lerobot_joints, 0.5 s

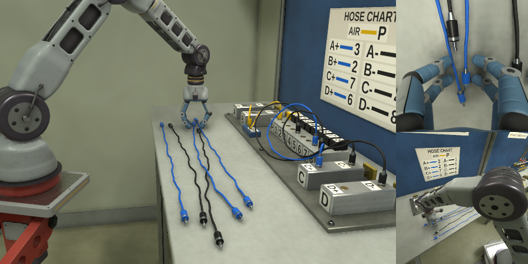R joints 39 36 94 0 50 -140, 770 -371 15, -1 0 -100, -21 98 0, 31, tips 18 -23 146, 18 24 147, -18 23 146, -18 -23 146. Torso joints 330. Base. Camera -469 -620 402, 93 18 -32, 19 -98 0
{"j1.pos": 38.6, "j2.pos": 36.1, "j3.pos": 94.2, "j4.pos": -0.4, "j5.pos": 50.0, "j6.pos": -140.4, "grip.pos": 24, "thumb_x.pos": 18.0, "thumb_y.pos": -22.8, "thumb_z.pos": 146.4, "index_x.pos": 18.4, "index_y.pos": 23.7, "index_z.pos": 146.6, "middle_x.pos": -18.4, "middle_y.pos": 23.5, "middle_z.pos": 146.4, "ring_x.pos": -18.4, "ring_y.pos": -23.3, "ring_z.pos": 146.2, "t1.pos": 330.0, "forward.pos": 0.0, "left.pos": 0.0, "turn_left.pos": 0.0}

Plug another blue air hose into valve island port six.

{"j1.pos": 38.6, "j2.pos": 36.2, "j3.pos": 94.3, "j4.pos": -0.5, "j5.pos": 49.8, "j6.pos": -140.3, "grip.pos": 17, "thumb_x.pos": 18.9, "thumb_y.pos": -18.8, "thumb_z.pos": 146.4, "index_x.pos": 18.4, "index_y.pos": 18.7, "index_z.pos": 146.6, "middle_x.pos": -18.4, "middle_y.pos": 18.4, "middle_z.pos": 146.4, "ring_x.pos": -18.4, "ring_y.pos": -19.4, "ring_z.pos": 146.2, "t1.pos": 330.0, "forward.pos": 0.0, "left.pos": 0.0, "turn_left.pos": 0.0}
